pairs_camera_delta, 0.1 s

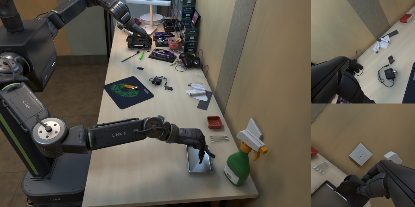R 157 151 764, 50 67 55, 87 -36 -34, 0, tips 11 36 105, 14 51 106, 6 37 55, -8 35 49, -18 34 45. L -78 -299 1116, 0 76 64, -100 5 -6, 81, tips 13 10 103, 18 -89 104, 3 -90 105, -11 -90 102, -24 -88 86. Camera 696, 0 -77 -64

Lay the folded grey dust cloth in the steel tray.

R: position x=+9 y=+3 z=+4 rotation rx=+0.0 ry=+1.1 rz=-1.3 thumb thumb_x=+2 thumb_y=+7 thumb_z=-2 index index_x=+1 index_y=-9 index_z=-3 middle middle_x=+0 middle_y=+0 middle_z=+1 ring ring_x=+0 ring_y=+0 ring_z=+1 little little_x=+0 little_y=+0 little_z=+1 | L: position x=+0 y=+0 z=+0 rotation rx=+0.0 ry=+0.1 rz=+0.0
